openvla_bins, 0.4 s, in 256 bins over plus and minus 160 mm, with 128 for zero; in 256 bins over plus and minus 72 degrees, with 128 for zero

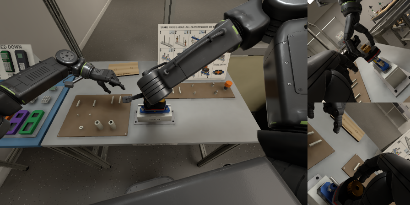R -24 -10 503, 0 59 80, -14 -80 59, 39, tips 12 14 104, 20 65 105, 6 65 105, -8 33 55, -18 32 50. L -165 -54 539, 42 58 69, -90 16 42, 46, tips 12 1 103, 13 -79 103, 5 -36 62, -8 -33 55, -18 -32 50. Base. Head -13 53. Camera 534, 0 -59 -80

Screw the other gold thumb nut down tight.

128 128 128 128 128 128 55 129 141 126 127 121 127 128 121 127 128 128 127 128 128 128 128 128 128 128 128 128 144 128 128 128 128 128 128 128 128 128 128 128 128 128 128 128 128 128 128 128 128
